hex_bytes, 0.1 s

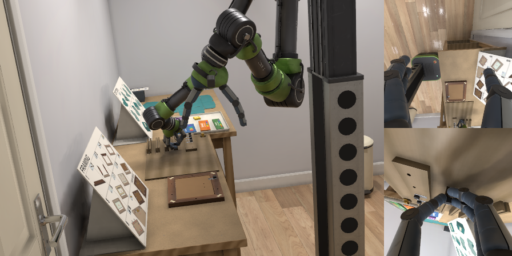R -142 663 2048, 0 82 57, -92 23 -33, 4, tips 0 -11 144, 12 8 145, -12 12 147. L 18 330 1175, -2 100 -2, -100 -2 8, 126, tips 0 75 145, 12 -74 147, -12 -74 147. Base. Camera 1502, -3 28 96, 99 11 0

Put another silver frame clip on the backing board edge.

7F47F97EC800800800FFF800800800800800800800800800800800800800800800000800800800800800800800800800800800800
